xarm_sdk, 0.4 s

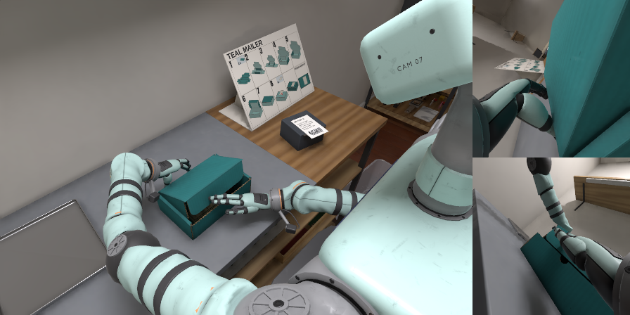R 392 -9 886, 49 51 -71, 48 52 70, 21, tips 46 87 63, 22 120 81, 5 121 93. L 589 23 899, 10 -25 -96, -4 97 -26, 77, tips 11 5 105, 16 -83 106, 3 -85 105. Base. Camera 23 332 1575, 52 -51 -68, -70 -71 0
right.set_servo_cartesian([392.2, -8.6, 886.2, 135.3, 0.7, 136.7])
right.set_gripper_position(222)
right.move_thumb(46.3, 87.1, 62.8)
right.move_index(22.4, 120.4, 81.5)
right.move_middle(4.7, 121.1, 93.3)
left.set_servo_cartesian([588.8, 22.9, 898.8, -165.0, 4.7, -176.2])
left.set_gripper_position(811)
left.move_thumb(10.6, 5.3, 104.6)
left.move_index(16.4, -83.4, 105.7)
left.move_middle(3.4, -85.0, 105.3)
base.move(0.0, 0.0, 0.0)

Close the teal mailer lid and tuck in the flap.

right.set_servo_cartesian([393.7, -8.8, 886.1, 135.8, 0.3, 136.5])
right.set_gripper_position(256)
right.move_thumb(47.0, 86.9, 63.2)
right.move_index(22.5, 120.9, 81.8)
right.move_middle(-1.0, 128.3, 85.7)
left.set_servo_cartesian([587.9, 22.6, 897.5, -165.0, 4.9, -176.2])
left.set_gripper_position(823)
left.move_thumb(12.3, 5.1, 105.1)
left.move_index(17.6, -84.8, 105.3)
left.move_middle(3.4, -84.9, 105.7)
